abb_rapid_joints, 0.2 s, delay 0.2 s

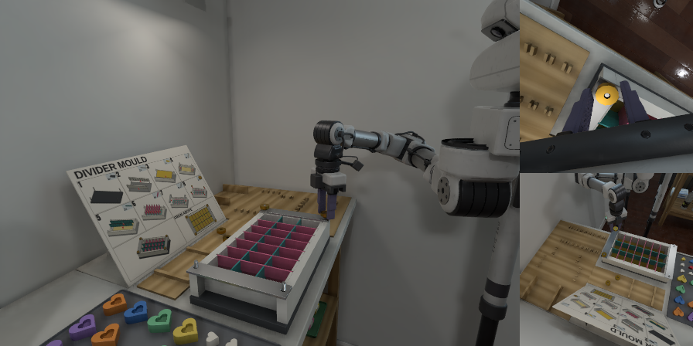R joints 77 94 -71 135 -73 101 -162, 556 -51 92, 0 0 -100, -68 73 0, 38. Torso joints 579. Base. Camera 401 711 397, 42 -88 -24, -91 -42 -3
MoveAbsJ [77.0,93.6,-70.5,135.3,-73.4,100.6,-162.4], vmax, fine, tool0;
g_MoveTo 38.2;
Set_torso [578.6];
Set_base [0.0,0.0,0.0];

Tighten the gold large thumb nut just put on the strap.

MoveAbsJ [77.1,93.5,-70.4,135.3,-73.5,100.6,-162.6], vmax, fine, tool0;
g_MoveTo 26.1;
